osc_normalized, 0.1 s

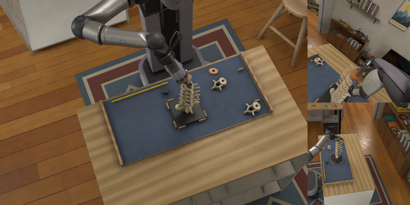R 474 -116 1088, 3 33 -94, 100 8 6, 15, tips 15 21 91, 16 59 92, 5 38 53, -8 36 47. Base. Camera 1181 -386 2475, -43 8 -90, 33 94 -7

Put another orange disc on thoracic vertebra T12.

[0.000, 0.000, 0.000, 0.000, 0.000, 0.000, 1.00, 0.000, 0.000, 0.000, 0.000, 0.000, 0.000, 0.000, 0.000, 0.000, 0.000, 0.000, 0.000, 0.000, 0.000, 0.000]
